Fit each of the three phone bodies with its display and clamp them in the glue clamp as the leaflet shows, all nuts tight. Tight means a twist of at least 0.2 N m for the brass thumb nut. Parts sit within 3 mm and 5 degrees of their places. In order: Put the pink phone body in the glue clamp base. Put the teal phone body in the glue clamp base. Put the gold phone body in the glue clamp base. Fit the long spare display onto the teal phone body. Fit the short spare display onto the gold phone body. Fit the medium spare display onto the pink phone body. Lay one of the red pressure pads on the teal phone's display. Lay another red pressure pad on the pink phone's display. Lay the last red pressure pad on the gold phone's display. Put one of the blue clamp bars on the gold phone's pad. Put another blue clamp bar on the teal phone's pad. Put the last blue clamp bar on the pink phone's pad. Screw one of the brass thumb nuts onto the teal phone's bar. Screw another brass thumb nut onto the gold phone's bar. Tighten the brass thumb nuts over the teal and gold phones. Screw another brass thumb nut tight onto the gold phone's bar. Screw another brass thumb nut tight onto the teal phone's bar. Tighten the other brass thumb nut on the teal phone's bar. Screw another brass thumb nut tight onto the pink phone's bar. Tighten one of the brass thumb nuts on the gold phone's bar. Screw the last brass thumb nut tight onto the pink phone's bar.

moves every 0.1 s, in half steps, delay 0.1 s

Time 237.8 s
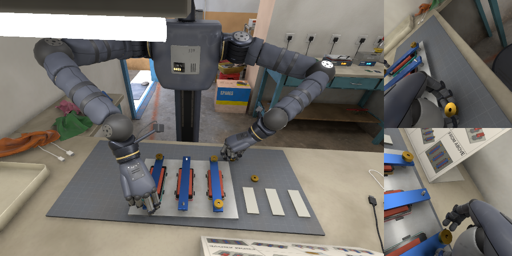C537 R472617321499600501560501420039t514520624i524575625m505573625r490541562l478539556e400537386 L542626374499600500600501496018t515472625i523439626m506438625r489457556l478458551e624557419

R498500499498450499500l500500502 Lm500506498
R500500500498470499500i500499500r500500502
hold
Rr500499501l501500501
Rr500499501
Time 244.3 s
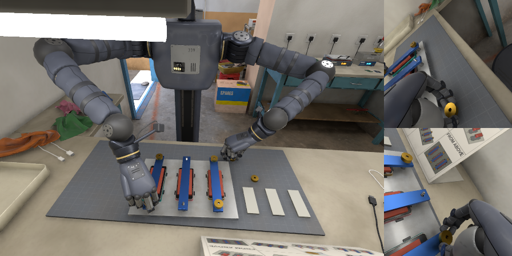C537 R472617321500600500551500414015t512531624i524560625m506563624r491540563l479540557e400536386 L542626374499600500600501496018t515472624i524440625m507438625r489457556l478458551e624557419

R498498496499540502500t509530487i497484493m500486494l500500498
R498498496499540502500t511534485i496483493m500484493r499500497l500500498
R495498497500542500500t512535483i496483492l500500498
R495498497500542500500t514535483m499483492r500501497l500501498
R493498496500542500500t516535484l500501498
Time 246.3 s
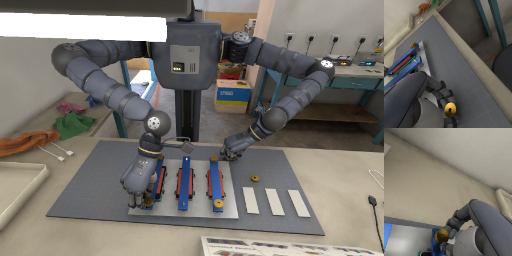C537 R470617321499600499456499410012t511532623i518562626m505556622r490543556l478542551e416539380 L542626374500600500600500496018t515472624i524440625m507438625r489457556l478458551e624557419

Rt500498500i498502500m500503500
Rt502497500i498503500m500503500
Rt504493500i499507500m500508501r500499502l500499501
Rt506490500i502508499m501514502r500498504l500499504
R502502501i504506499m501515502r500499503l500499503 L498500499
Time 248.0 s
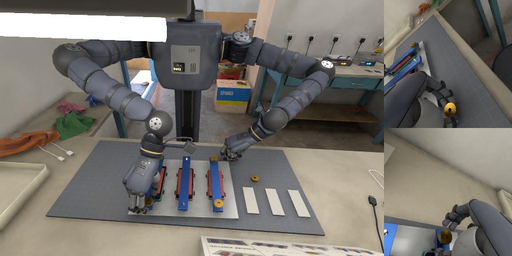C537 R472617321500600500458500409038t515520624i524573625m506574625r490540566l479539559e416539380 L542626374499600500600501496018t514472624i524440625m507438625r489457556l478458551e624557419

R498500499500428500500
R499500502500408500500e439490525
R497500501498410499500
R499500502501420498500e468480517
R500500500501426498500
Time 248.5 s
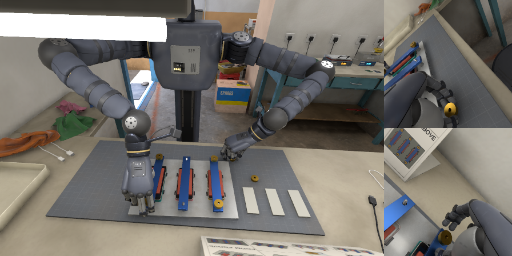C537 R472617321499600500521500402038t515520624i524573625m506574625r490540566l479539559e404536384 L542626374500600500600500496018t514472625i524440625m507438625r489457556l478458551e624557419

R498500499500434500500
R498498499498444499500
R499498497499446497500
R499498497501452498500e482556505
R500500500500472500500
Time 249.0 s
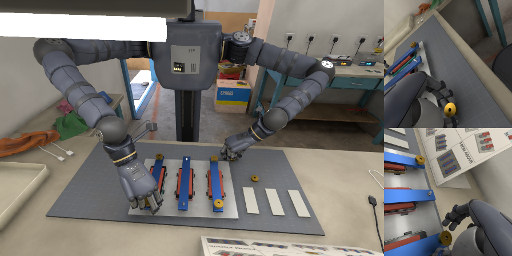C537 R472616321500600500572500430038t515520624i524573625m506574625r490540566l479539559e400537386 L542626374499600500600501496018t514471625i524440625m507438625r489457556l478458551e624557419

R499502502
hold
Lt502487496i499504499
hold
Rt500505500i500496500m500495500
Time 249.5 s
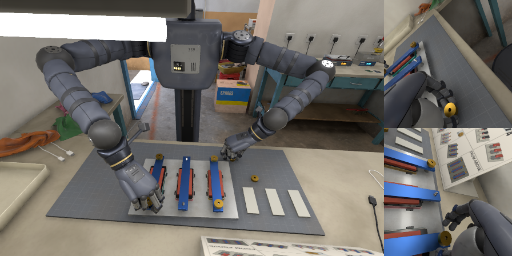C537 R472616321500600500580500440038t515520624i524573625m506574625r490540566l479539559e398543387 L542626374499600500600501496018t514471624i524440625m507438625r489457556l478458551e624557419

hold
R500498500500504500500t500505500i500496500m500495500
Rt500505500i500496500m500495500
R500500500500506500500t500504500i500496500m500495500
R500500500500508500500t500500499i500496500m500495500
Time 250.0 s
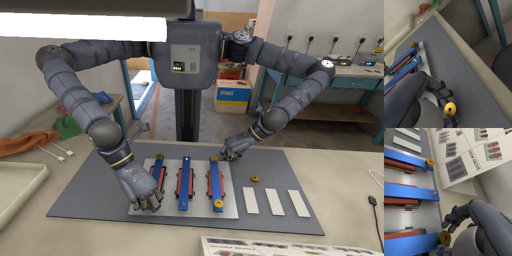C537 R472616321500600500579500438026t515526625i524568625m506567625r490540566l479539559e398542387 L542626374499600500600501496018t515471624i524439626m507438625r489457556l478458551e624557419

R500500500500512500500t500499500i500496500m500495500
R500500500500524500500i500496500m500495500
R500500500500534500500i500496500m500501500
R501500503500538500500i500496501m500501500
R500500500500540500500t500504499i499500500m500498499
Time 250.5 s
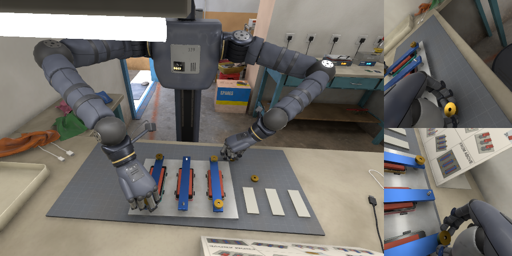C537 R472616320500600500566500425021t515525625i524562625m506562626r490540566l479539559e400538386 L542626374499600500600501496018t515471624i524439626m507438625r489457556l478458551e624557419

R500500500500540500500t501517495i498494497m500490496r500500498l500500499e512486496
R498500499500540500500t503529489i498488494m499484493r500500497l501500497
R498498499500540500500t504531488i498486494m499483492
R498498499500540500500t505531488m498482492r500500497l501501497
R500498500500540500500t507534485i497485494m498480490r500500497
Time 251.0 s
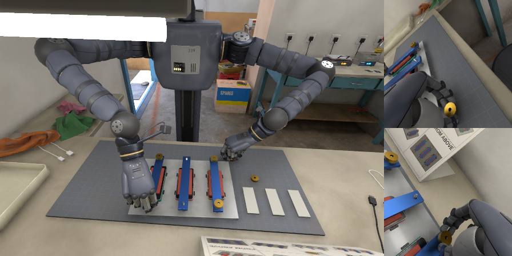C537 R472617321500600500536500407016t513530623i524559624m507562625r490540563l479539557e402535385 L542626374499600500600501496018t515471624i524439626m507438625r489457556l478458551e624557419

R500498500500540500500t508535484m499480490l500500498e520498491
R498498499500540500500t510535484i496484494r500500497l500500498
R498498499500540500500l500500498
R498498499500542500500
R500500500500540500500t514535484i496483493r499501498l500501498
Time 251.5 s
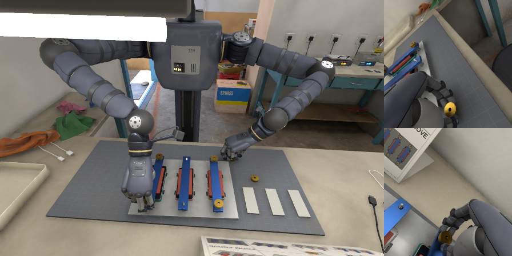C537 R472616320500600500501500400014t509531623i524559625m506561625r491540559l479540554e407536383 L542626374499600500600501496018t515471624i524439626m507438625r489457556l478458551e624557419

R502500501500540500500e531498489
R501498503500540500500
R501498503502540501500t518535484r500501499l500501499
R501500503502536501500
R502498504500522500500t521535483m497480489r500501499
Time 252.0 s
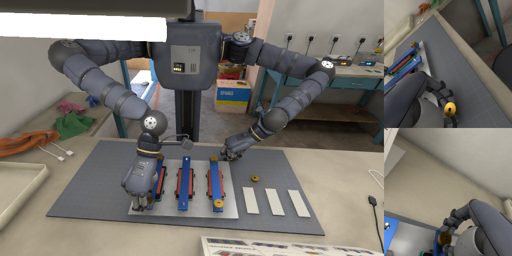C537 R472617320500600499465499406013t505531623i523558625m508561625r490541557l478541552e415537380 L542626374499600500600501496018t515471624i524439626m507438625r489457556l478458551e624557419

Lt500488497
Rt522535483i496482492m497482490r500501499
hold
Rt513523492i498487495m497490495
R514496500t503506499i500497499m499498499
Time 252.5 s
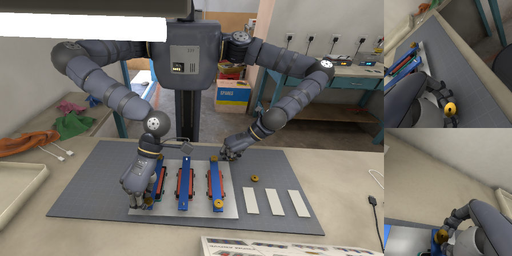C537 R470617321499600499455499410010t510533623i522560625m509556623r490542556l478542551e416538380 L542626374500600500600500496018t515471624i524439626m507438625r489457556l478458551e624557419

Rt499499500i501501500m501502500r500499500
R514494500t500498500i501502500m501503500
R512490500t501497500i500503500m501503500
R511482502t502496500i500504500m501506500r500500501l500500501
R509476501t505489501i500511500m501513500r500499502l500498504
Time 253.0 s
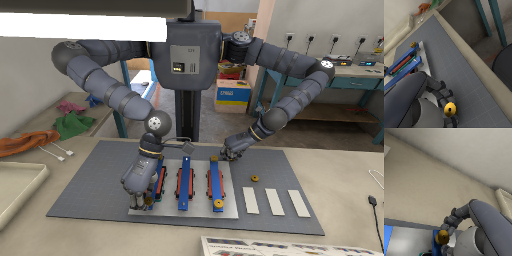C537 R471616321499600500455499410018t508529623i524564625m509561624r490542556l478542551e416537380 L542626374500600500600500496018t515471624i524439626m507438625r489457556l478458551e624557419

R505486503t506491501i500508500m498514500r500499506l500499503
R499494502t504495501m498508501r500499504l501498505 L498500499
R497500501m497501501l500500503
Rt501501500r500501504l500500503
R497498501t501501500 L500494500
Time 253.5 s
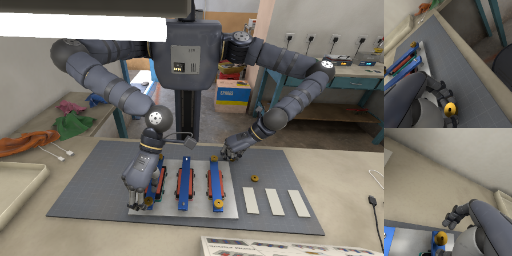C537 R472613321500600499456499410039t514519624i523573625m508574625r490540561l478540556e416536380 L542626374499600500600501496018t515471624i524440626m507438625r489457556l478458551e624557419

R492488502l501500502 L500472500
R481476507r500500502 L490450496500494500500
R466470516r500499501e467472515 L465432492500480500500
R450470523l500499501 L436430485500466500500
R439470525 L413442480500454500500e473488450
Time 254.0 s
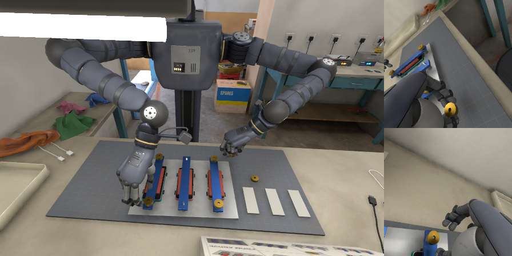C537 R468609322500600499456499410038t515520624i523573625m507573625r490541566l479540559e412533382 L539617373499600500600501503018t515471624i524440626m507438625r489457556l478458551e624555419

R432470528 L400460479501446498500e458494431
R434472529 L394476477500442500500t501486496i498505498e444500420
R437476529 L394488477500442500500t501484496i498506498m499508497e429516415
R443482526 L397502480500444500500t501483495i499507498m499509496e416530416
R451490521 L404516484499448502500e408538425
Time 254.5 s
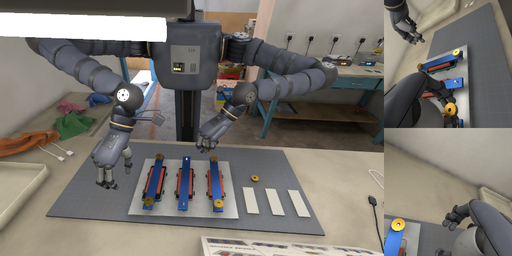C537 R451601329500600499456499410038t515520624i523573625m507573625r490540566l478539560e395527391 L514607367500600500588500548017t515471624i523440625m506438625r489457556l478458551e612555400

R464500515 L429524488497460501500i499507498
R477508509 L459528493500476500500
R490506505 L485520498500490500500t501486496i498505498m500508497
R499502502 L497508501t500488497i499504499m500507497
hold
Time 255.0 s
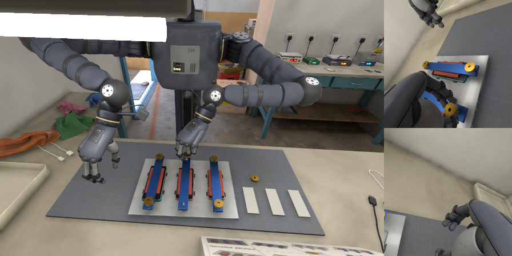C537 R442601333500600499456499410038t515520624i523573625m507573625r490540566l478539560e388527396 L498612364500600500570500572017t515471624i524440626m506438625r489457556l478458551e596562388

hold
L497506501
L497510501
L499512502
L500512500
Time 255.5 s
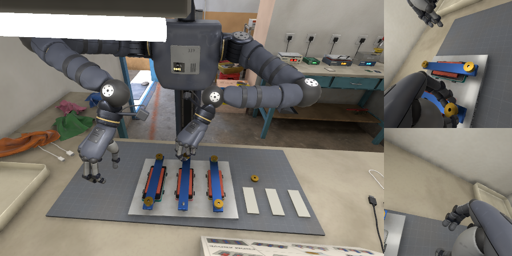C537 R442601333500600499456499410038t515520624i523573625m507573625r490540566l478539560e388527396 L497614364500600500570500572018t514471624i524439626m506438625r489457556l478458551e596563388

L500510500
L500506500500504500500
L500504500500534500500t501487496e512474500
L500504500500568500500t501485496i499505498m500508497
L501504498500582500500t501482495i499506498
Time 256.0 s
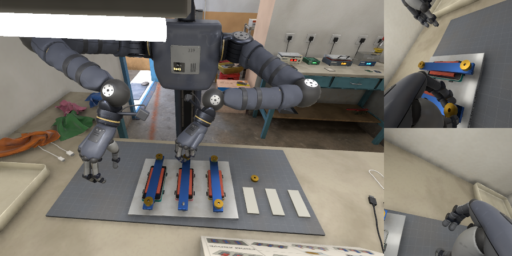C537 R443601333500600499456499410038t515520624i523573625m507573625r490540566l478539560e388527396 L497615364500600500576500564017t515471624i524440626m506438625r489457556l478458551e597562388

L501504498500580500500m500508497
L501502498500578500500t500483495
L499502497502562501500
L499502497501532503500
hold
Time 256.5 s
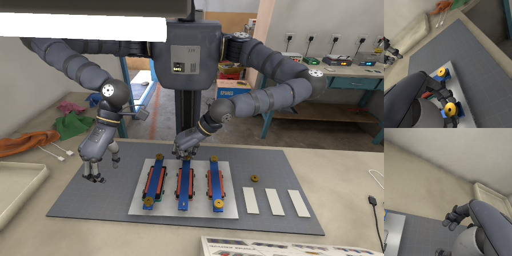C537 R443601333500600499456499410038t515520624i523573625m507573625r490540566l478539560e388527396 L497615364500600500600500502017t515471624i524440625m507438625r489457556l478458551e596556386

hold
hold
L499504497t499491498i499503499m500504499
L499504497501500503500t500499500i500499500m500500501
L495502497t500501500i500498500m500498500
L486502496t500502500i500497500m500497500
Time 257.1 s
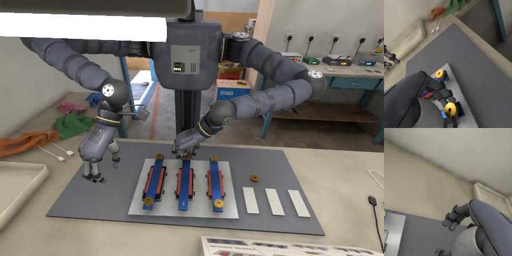C537 R443601333500600499456499410038t515520624i523573625m507573625r490540566l478539560e388527396 L497615364499600500600501498019t516472625i524439626m507438625r489457556l478458551e596556387

L477502488501494503500t499503500i500496500m500496500
L471502479500488504500t499505499i500490500m500492500r500501502l500501501
L471500479500486504500t498504499i500489500m500491500r500500504l500500503
L472500485499486502500t498500499r500501504l501502505e480492487
L473500495500484500500t499496499m499496500l501501503
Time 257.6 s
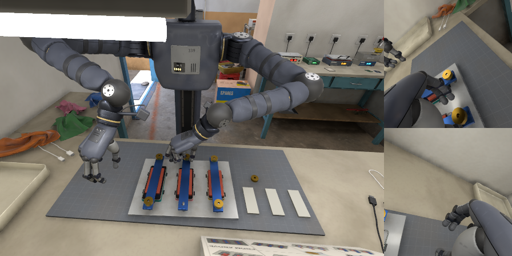C537 R443601333500600499456499410038t515520624i523573625m507573625r490540566l478539560e388527396 L493616361496600500600504505043t515487625i524429626m507429625r490458558l478459553e593557385

L475498503500484500500t500494499r501503504l501502503
L479498510500484500500t502493499r501502504l501501503
L484498518499484502500t504493500r500501504
L492500523499484502500t507494500l500500502
L500500526500484500500t509497501r500500502
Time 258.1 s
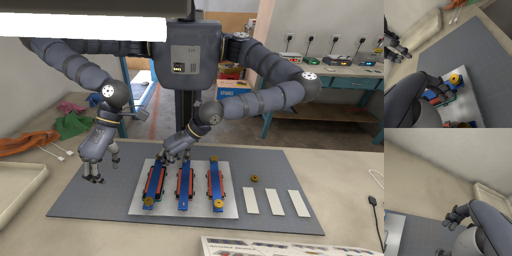C537 R443601333500600500456500410038t515520624i523573625m507573625r490540566l478539560e388527396 L487616360496600499598504519042t508482623i524425626m506425625r490460564l479461558e589556383

L511502524503484499500t510502501
L520504517502484501500t508506502
L528504508500484500500t505509502
L530504498500484500500t501510502e526498514
L528502489500484500500t497511501
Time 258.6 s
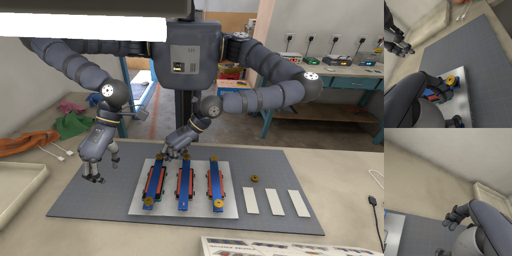C537 R442601333500600499456499410038t515520624i523573625m507573625r490540566l478539560e388527396 L490616365496600499595504532035t521475624i524425626m506425625r490460566l479461559e593557385

L523500482500484500500t494509501
L513500475500486500500t493506500
L505500470500486500500t492502500
L496500473500484500500t494498499
L488498478500484500500t495495499
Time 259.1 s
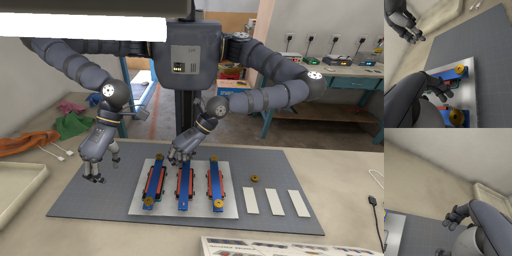C537 R443601333500600499456499410038t515520624i523573625m507573625r490540566l478539560e388527396 L495616360496600499589504545050t517490625i524425626m506425625r490460566l479461559e596557387

R497500501 L481498485498486499500t498495499
L477498492498486499500t501494500
L477502502500486500500t503494500
L479502510500484500500t505494500
L485502519500484500500t507495500
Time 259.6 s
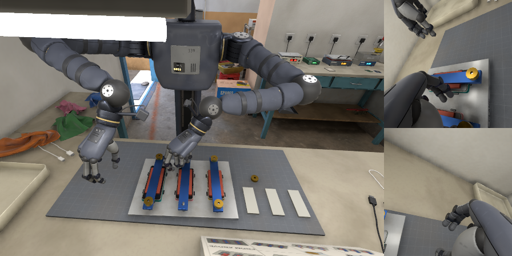C537 R442601333500600499456499410038t515520624i523573625m507573625r490540566l478539560e388527396 L490616356497600498582504557045t509485624i524425626m506425625r490460566l479461559e591559384

L494500525502484501500t508498501
R501498503 L504502527502484501500t508503501
L513504525500484500500t507506502
L521504518500484500500t505509502e512504508
R503500499 L529502511500484500500t501511501
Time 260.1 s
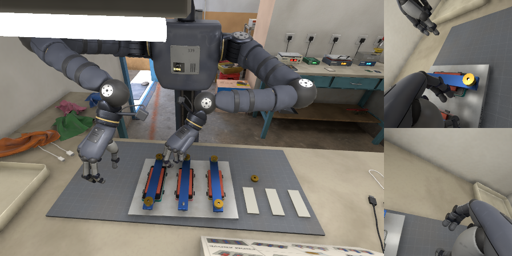C537 R442601333500600499456499410038t515520624i523573625m507573625r490540566l478539560e387527396 L489615360497600497573504568034t518474623i524425626m506425625r490460566l479461559e590562384

L529502502501484498500t498511501
L528502494501486498500t495509500
L524502484500486500500t493506500
L518502479498484499500t492502500
L510502473498484499500t492498500
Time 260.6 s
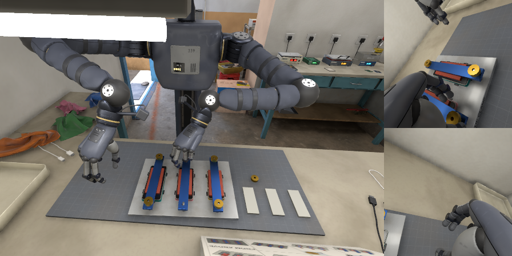C537 R442601333500600499456499410038t515520624i523573625m507573625r490540566l478539560e388527396 L495616361497600498563504578048t520489625i524425626m506425625r490460566l479461559e593563386

L500500474500486500500t495496500
L491500477500486500500t498493499
R497500501 L484500485500486500500t500493499
L481498493500486500500t503492500
L478498500500484500500t505494500
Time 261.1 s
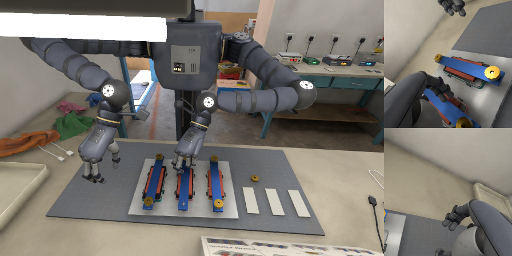C537 R443601333500600499456499410038t515520624i523573625m507573625r490540566l478539560e388527396 L496616354498600497551504586046t509486624i524425626m506425625r490460566l479461559e590564385

L480500509500484500500t507496500
L484502518500486500500t509498500
L491502525500486500500t509502501
L499502528500484500500t507505502e486504496
R502498501 L512502526501484498500t504508502
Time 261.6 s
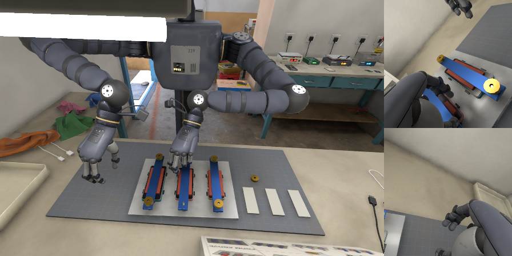C537 R442601333500600500456499410038t515520624i523573625m507573625r490540566l478539560e387527396 L492616356498600496539504592034t515474623i524425626m506425625r490460566l479461559e584567382

L521502523501484498500t501510501
L526504514500484500500t498510501
L526504507500486500500t495509501
L518502502t493506500
Lt492503500
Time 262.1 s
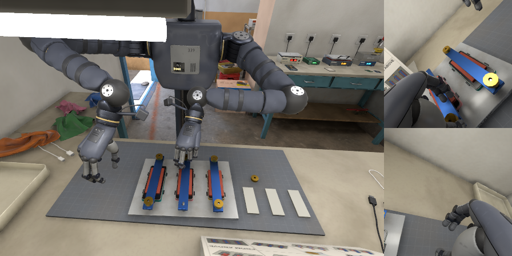C537 R442601333500600499456499410038t515520624i523573625m507573625r490540566l478539560e388527396 L495616360498600496526504597044t522485625i524425626m506425625r490460566l479461559e584568383

L503500499500500500500t494499499
R500500500 Lt496497500
L501500498
L507500493t499495500
L516498486500498500500
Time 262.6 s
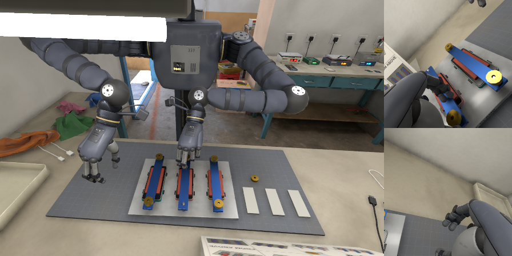C537 R442601333500600499456499410038t515520624i523573625m507573625r490540566l478539560e388527396 L497616360499600496525504597047t514488625i524425626m506425625r490460566l479461559e585568384

L514498478t499493499
L507500474500498500500t500492499
L498500473t501490499
L487498475500498500500t503490499
L477498483t504491499
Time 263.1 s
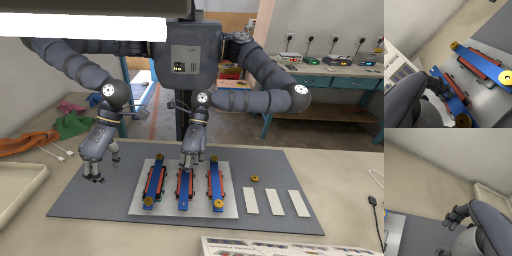C537 R443601333500600499456499410038t515520624i523573625m507573625r490540566l478539560e388527396 L499616355499600497523503597046t511486624i524425626m506425625r490460566l479461559e587567384

L473498495500498500500t506493500
L472498506t506497500
R499500502 L475500513500498500500t506501501
L484502521t505504501e483502494
L497500524500498500500t502505501e492500497
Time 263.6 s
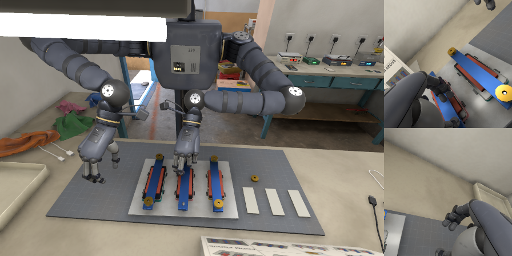C537 R442601333500600499456499410038t515520624i523573625m507573625r490540566l478539560e388527396 L494616354499600497522503598035t516475623i524425626m506425625r490460566l479461559e581568382

L506500525500498500500t501507501e502502501
L514502523500498500500t498508501e510502504
L521502518500498500500t496509501
L527502510500498500500t494509501
L530502498t492507500
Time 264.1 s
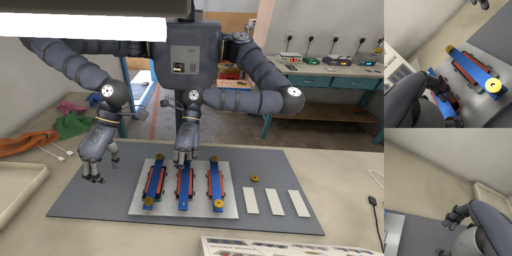C537 R442601333500600499456500410038t515520624i523573625m507573625r490540566l478539560e387527396 L494616360499600497520504598039t522480624i524425626m506425625r490460566l479461559e582568382

L527502487500498500500t491503500
L520500480t492499499
L510500473500498500500t495495499
L497500475t498495499
L488498478500498500500t500495500
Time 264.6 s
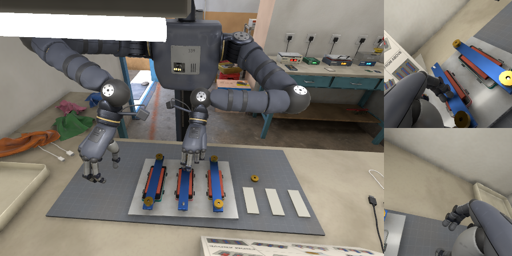C537 R443601333500600499456499410038t515520624i523573625m507573625r490540566l478539560e388527396 L500616357499600497518504598047t511488624i524425626m506425625r490460566l479461559e587568384

L478498486t502495500
L475498491498498499500t505495501
L475498503t508495501
L475500513500498500500t509498501
L481500523t510501501
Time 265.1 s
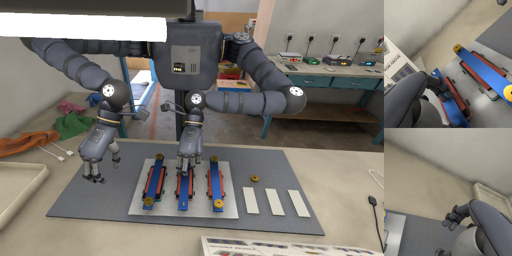C537 R443601333500600499456499410038t515520624i523573625m507573625r490540566l478539560e388527396 L496616353500600496517504599038t508479624i524425626m506425625r490460566l479461559e582568382

L488502530500498500500t509506501
L500502531500496500500t506508501e498502499
L512502526t502510501e508498503
L521500518500498500500t498509500
L524500511t497505500
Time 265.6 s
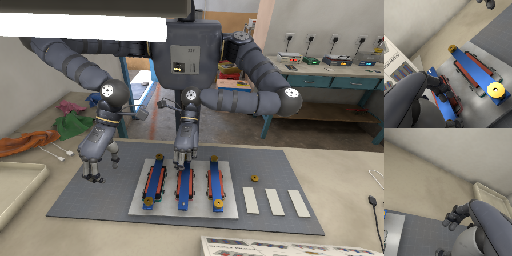C537 R442601333500600499456499410038t515520624i523573625m507573625r490540566l478539560e387527396 L494616359499600496515504599041t521481625i524425626m506425625r490460566l479461559e580569381

L518500505t494503500
L507500500t494500500
Lt494498500
Lt496497500
L501500498t498495500
